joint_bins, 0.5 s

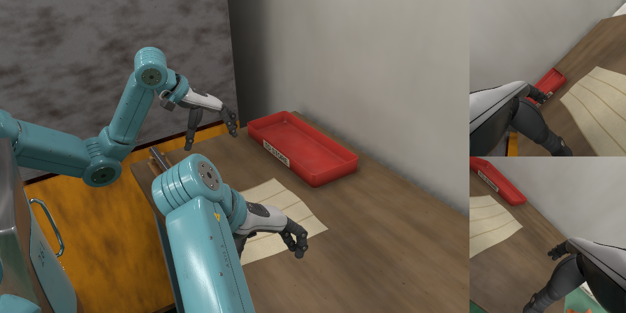R joints 61 41 -49 133 42 -107 64, 442 -171 1046, 0 0 -100, 100 0 0, 96, tips 15 -12 123, 21 106 124, 4 106 125. L joints 47 17 -13 115 18 -114 21, 523 220 1060, 0 0 -100, -100 0 0, 96, tips 15 12 123, 21 -106 124, 4 -106 125. Torso joints 336. Base. Camera 224 -611 1547, 33 78 -52, 89 -44 -9

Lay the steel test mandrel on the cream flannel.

122 121 144 137 123 113 123 255 128 128 128 128 128 128 128 128 128 137 147 115 139 148 128 151 255 128 128 128 128 128 128 128 128 128 91 128 128 128
